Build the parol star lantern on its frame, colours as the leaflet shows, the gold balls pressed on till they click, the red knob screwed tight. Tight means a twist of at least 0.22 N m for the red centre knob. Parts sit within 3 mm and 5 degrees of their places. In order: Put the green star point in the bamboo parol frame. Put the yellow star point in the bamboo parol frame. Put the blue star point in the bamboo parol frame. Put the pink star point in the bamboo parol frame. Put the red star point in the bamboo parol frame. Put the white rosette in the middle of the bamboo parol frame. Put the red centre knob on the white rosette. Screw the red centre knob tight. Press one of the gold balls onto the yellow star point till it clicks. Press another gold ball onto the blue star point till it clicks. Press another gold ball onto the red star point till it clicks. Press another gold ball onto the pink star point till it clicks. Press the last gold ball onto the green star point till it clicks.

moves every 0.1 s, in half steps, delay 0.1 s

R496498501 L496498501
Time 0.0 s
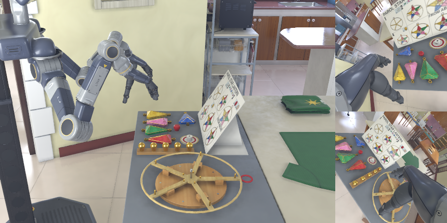C525 R471645571500600500590500543096t515488623i521606624m504606625r487607622l472604602e417657531 L465663671500600500409500458096t515512623i521394624m504394625r487393622l472396602e394666689

Rm500498500
Ri498500500m500481499r500489501l500498501
Ri496500500m500456485r500458494l502476507
Ri495500500m502446462r502437467l506446496
Rm502461457r503451448l507440468
Ri498500500m502484470l505463455
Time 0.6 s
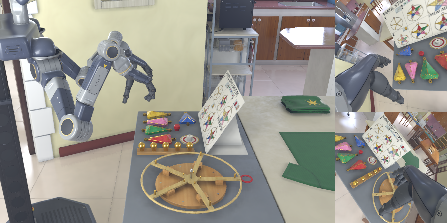C525 R471645571500600500590500543080t515488623i517606624m504560608r488561612l474575609e417657531 L465663671500600500409500458096t515512623i521394624m504394625r487393622l472396602e394666689

Rl501490466
Rm500499494
Rm500500496r500500498l500502495
R498494501m500500497r500501496l501501497 L498494501
R498480501e500482500 L498480501e500482500
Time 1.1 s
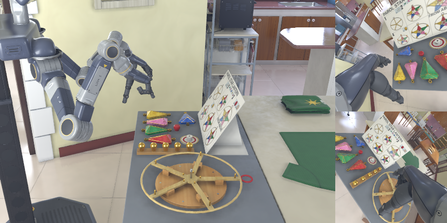C525 R471645571500600500590500543072t515488623i515605624m506544576r490540570l478539562e417657531 L465663671500600500409500458096t515512623i521394624m504394625r487393622l472396602e394666689

R496462501r500500498l500500499e500464500 L498464501e500464500
R496450501r500500499e503454501 L496452501e502454499
R496446501e506452500 L496448501e504452499
R496450501e504454499 L496450501e504454499
R498458501e500458500 L496458501e500458500
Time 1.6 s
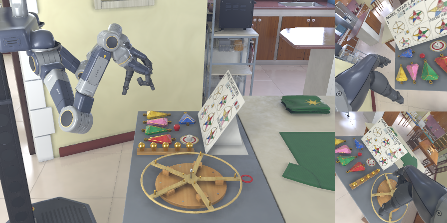C525 R471635571500600500590500543072t515488623i515606624m506544574r490540566l479539560e418648531 L465653671500600500409500458096t515512623i521394624m504394625r487393622l472396602e395657689

R498464501e496464501 L496466501e496462501
R496476501e493476503 L498478501e494472502
hold
L496498501
hold
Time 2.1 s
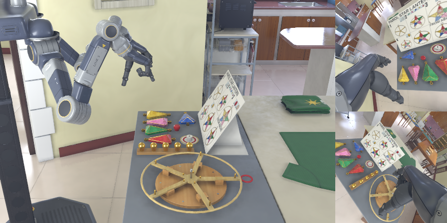C525 R471627571500600500590500543072t515488623i515606624m506544574r490540566l479539560e417640531 L465645671500600500409500458096t515512623i521394624m504394625r487393622l472396602e394649689

hold
hold
B501500497
B505500487
B512501471
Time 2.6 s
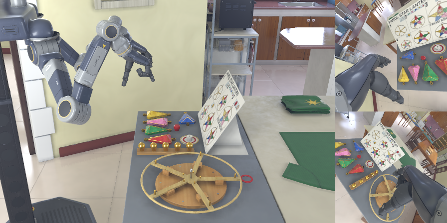C525 R471627571500600500591500542072t515488623i515606624m506544574r490540566l479539560e417640531 L465645671500600500409500458096t515512623i521394624m504394625r487393622l472396602e394649689

B518501456
B523501444
B527501436
B528501432
B528501432
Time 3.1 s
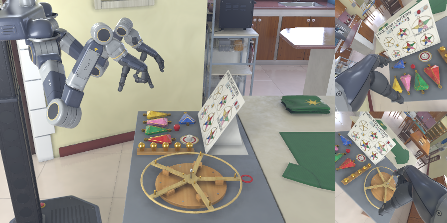C525 R470627553500600500597500526072t515488623i515606624m506544574r490540566l479539560e409640523 L481646653500600500403500474096t515512623i521394624m504394625r487393622l472396602e414649683

B526501436
B522501444
B517501455
B512501470
B506500486
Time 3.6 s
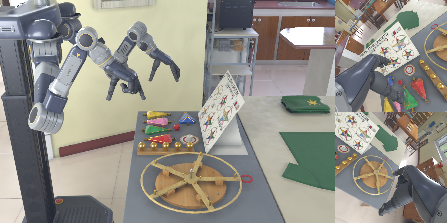C525 R463627531500600500600500504072t515488623i515606624m506544574r490540566l479539560e396640516 L496646626500600500400500497096t515512623i521394624m504394625r487393622l472396602e437649670

hold
hold
hold
hold
hold
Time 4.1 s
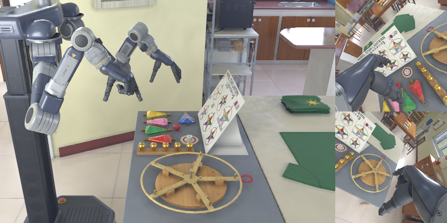C525 R461627529500600500600500501072t515488623i515606624m506544574r490540566l479539560e395640515 L496645623500600500400500499096t515512623i521394624m504394625r487393622l472396602e439649668

R502510523500494500500t500502501i500498501e494502500 L494502524500502500500
R503524548500488500500t500509503i500491503m500500498r500500498l500500499e482504498 L487506550500504500500
R505538575499482498500t500505501i500496501m500500499r500500499e470498494 L481510584500506500500
R506550594499478498500t500499499i500502499m500500501l501500500e475500497 L477512609500508500500
R509558603500474500500t500495499m500500501r500500501e498518511 L477516620500508500500
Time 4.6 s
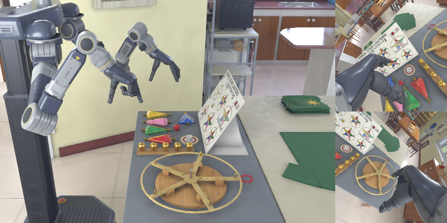C525 R463633538500600500600500510062t515494625i515598626m506544573r490540565l478539559e392640514 L495647632500600500400500502096t515512623i521394624m504394625r487393622l472396602e437653675

R513562608500472500500e521534526 L477518620500510500500
R516562609502472499500e529538532 L477520620500510500500
R515560608502474499500 L476522618501510502500
R513558608499474498500 L475520619501510502500
R511558609499472498500 L475518621500508500500
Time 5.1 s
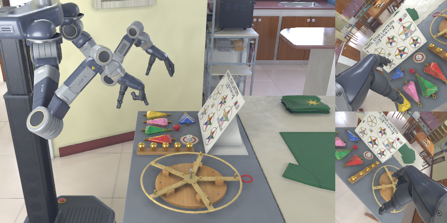C525 R467649567499600500594501534067t515489623i515599626m506544574r490540566l479539560e396647520 L489652665500600500401500511096t515512623i521394624m504394625r487393622l472396602e425664691

R511560609502472499500e534538545 L478516622500508500500
R510562605502472499500 L480512623500510500500
R510562605500474500500 L480514623500510500500
R512560605499474498500 L477516620501508502500
R514560604501472497500 L475516619501508502500
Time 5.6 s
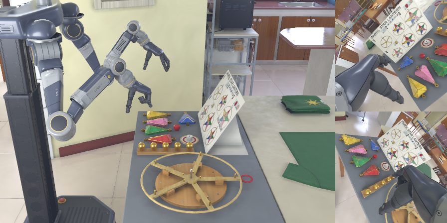C525 R471666596499600500582501557067t515489623i515599626m506544574r490540566l479539560e406656532 L484657698500600499402501520096t515512623i521394624m504394625r487393622l472396602e415668701

R517560601502472499500e546506536 L476514618502510499500
R518562602500474500500e551500538 L477516620502510499500
R518564602499474498500e552500547 L475516621500508500500
R514566604501474497500e550502552 L477516620500508500500
R511568603502476499500e547500555 L479516619502510499500
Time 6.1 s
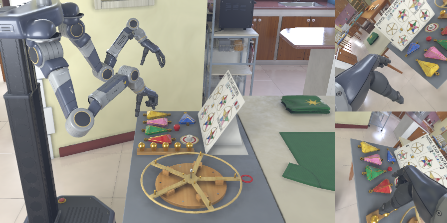C525 R475684625499600499564501577067t515489623i515599626m506544574r490540566l479539560e420657543 L478661731500600499404500528096t515512623i521394624m504394625r487393622l472396602e412665711

R510570595502478499500e541498557 L475516621502510499500
R512568581502482499500e533498554 L471518620500508500500
R509554557502488499500e522500541 L470516618500508500500
R508536531503494497500e512502525 L473512615502508499500
R506516511 L476510612502508499500
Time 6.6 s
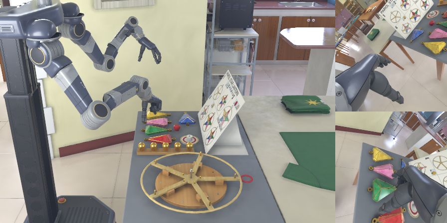C525 R478702649499600499548502588067t515489623i515599626m506544574r490540566l479539560e430657558 L471667765500600498407500536096t515512623i521394624m504394625r487393622l472396602e412657726

R502504499502500499500 L479512602502508499500
L487510578502506499500
L493506550503504501500
L495502521
L497500503
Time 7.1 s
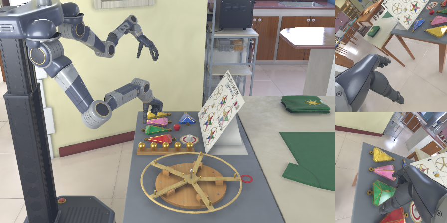C525 R479705651500600500547500588067t515489623i515599626m506544574r490540566l479539560e430657559 L467670789500600498410500543096t515512623i521394624m504394625r487393622l472396602e412642741

hold
hold
hold
R497498499
R497498497 L499496496
R497496497
